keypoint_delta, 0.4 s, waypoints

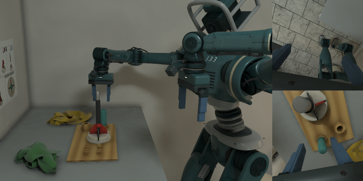R -158 368 1258, -1 100 0, -100 -1 5, 54. L 172 273 811, 0 100 0, -30 0 95, 110. Base. Camera 1401, 0 25 97, 100 -1 0

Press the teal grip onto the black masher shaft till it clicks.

R500544563503500499503501497 L500500500 B500500500
